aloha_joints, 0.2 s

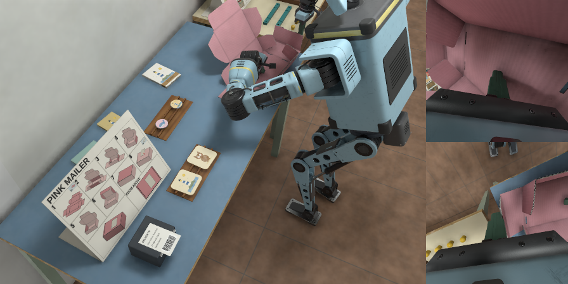R joints 125 60 -104 135 -91 78 -105, 364 -222 910, 1 8 -100, 0 100 8, 0. L joints 84 40 -81 114 -103 50 -113, 418 27 816, 1 -65 -76, -1 76 -65, 0. Torso joints 407. Base. Camera -253 1346 2041, 38 -52 -77, -81 -59 0
[1.472, 0.703, -1.416, 1.985, -1.795, 0.878, -1.965, 0.00, 2.177, 1.043, -1.809, 2.355, -1.585, 1.360, -1.838, 0.00, 0.407, 0.000, 0.000, 0.000]

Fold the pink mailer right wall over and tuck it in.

[1.462, 0.690, -1.429, 1.965, -1.807, 0.879, -1.966, 0.00, 2.204, 0.992, -1.813, 2.352, -1.560, 1.354, -1.795, 0.00, 0.407, 0.000, 0.000, 0.000]
